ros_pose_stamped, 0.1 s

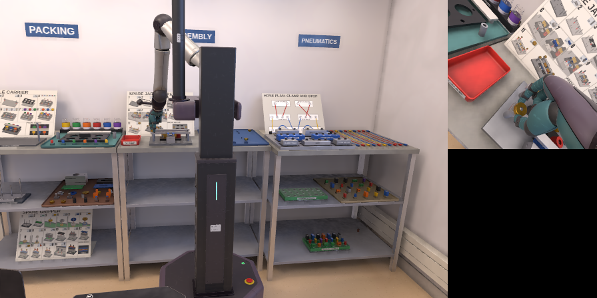R 421 290 83, 0 0 -100, 96 27 0, 7, tips 13 32 124, 18 66 125, 7 43 65, -10 40 58, -21 40 53. Base. Camera -1489 186 472, 96 -15 -25, -15 -99 3
pose: {position: {x: 0.4211, y: 0.2901, z: 0.0826}, orientation: {x: -0.605, y: -0.796, z: 0.001, w: 0.001}}
gripper: {position: 0.0073}
thumb: {thumb_x: 0.0130, thumb_y: 0.0325, thumb_z: 0.1237}
index: {index_x: 0.0179, index_y: 0.0661, index_z: 0.1251}
middle: {middle_x: 0.0065, middle_y: 0.0433, middle_z: 0.0652}
ring: {ring_x: -0.0098, ring_y: 0.0405, ring_z: 0.0580}
little: {little_x: -0.0214, little_y: 0.0404, little_z: 0.0526}
base: {forward: 0.0000, left: 0.0000, turn_left: 0.000}

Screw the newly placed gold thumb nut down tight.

pose: {position: {x: 0.4209, y: 0.2902, z: 0.0828}, orientation: {x: -0.669, y: -0.744, z: 0.001, w: 0.001}}
gripper: {position: 0.0000}
thumb: {thumb_x: 0.0191, thumb_y: 0.0584, thumb_z: 0.1129}
index: {index_x: 0.0197, index_y: 0.0402, index_z: 0.1150}
middle: {middle_x: 0.0065, middle_y: 0.0443, middle_z: 0.0638}
ring: {ring_x: -0.0099, ring_y: 0.0408, ring_z: 0.0575}
little: {little_x: -0.0214, little_y: 0.0413, little_z: 0.0510}
base: {forward: -0.0001, left: -0.0001, turn_left: 0.000}
